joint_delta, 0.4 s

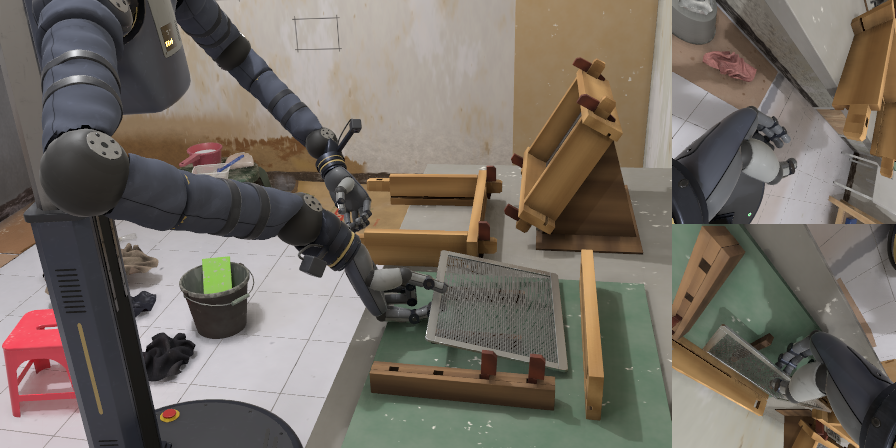R joints 29 66 -69 108 0 -40 -98, 535 -350 874, 100 0 -9, -9 1 -100, 9, tips 16 34 125, 23 59 126, 6 57 125, -10 40 66, -21 39 59. L joints 14 54 -61 87 -46 25 -160, 393 163 780, -12 -98 -17, -70 -4 71, 24, tips 15 -28 124, 21 -67 125, 4 -67 125, -13 -67 122, -28 -69 109. Torso joints 773. Camera 472 -1287 1413, -7 91 -41, 100 4 -8

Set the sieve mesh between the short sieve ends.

R495497502497488500507491t500512498i500491499m500494499l500500500 L500501500501500500500500t500500500i500500500m500500500r500500500l500500500
